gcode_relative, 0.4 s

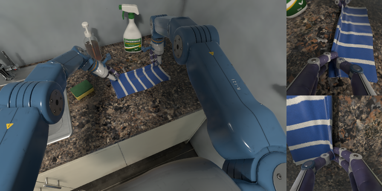R 712 -339 26, 3 -1 -100, 100 3 3, 0, tips 0 -9 145, 12 3 146, -12 2 147. L 696 -106 25, 7 -59 -80, -99 -16 3, 0, tips 0 3 146, 12 1 145, -12 -6 148. Camera 147 -28 631, 52 -22 -82, -38 -92 1

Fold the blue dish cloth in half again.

T1 G91 G1 X4.7 Y0.1 Z2.3 A-0.3 B-1.5 C0.4 S16.9
T1 M100 (thumb) 0.0 -45.0 17.3
T1 M100 (index) 0.0 43.8 13.8
T1 M100 (middle) 0.0 46.1 13.8
T2 G91 G1 X-0.2 Y-1.0 Z1.0 A0.0 B0.0 C0.0 S7.1
T2 M100 (thumb) 0.0 44.4 18.7
T2 M100 (index) 0.0 -38.2 12.6
T2 M100 (middle) 0.0 -39.6 13.5
